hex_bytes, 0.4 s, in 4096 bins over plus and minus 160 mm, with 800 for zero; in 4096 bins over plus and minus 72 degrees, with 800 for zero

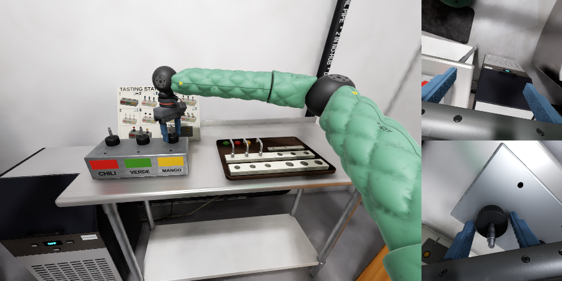R -152 284 588, 0 100 0, -54 0 -84, 58. L -552 142 277, 0 100 0, -99 0 -10, 110. Base. Head -6 27. Camera 1342, 0 46 89, 100 0 0

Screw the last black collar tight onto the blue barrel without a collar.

8077FB7FB80B7FB8299A4800800800800800800000800800800800800
